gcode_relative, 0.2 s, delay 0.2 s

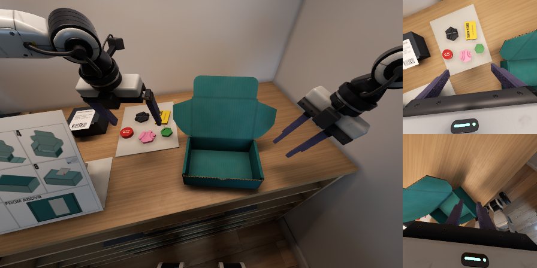R 420 -242 135, 8 33 -94, -79 -56 -26, 40. L 496 202 163, 26 0 -97, 0 -100 0, 128. Base. Head 0 49. Camera 148 0 497, 66 0 -75, 0 -100 0

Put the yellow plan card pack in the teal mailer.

T1 G91 G1 X9.4 Y-8.5 Z5.5 A5.4 B5.0 C-9.5 S40.0
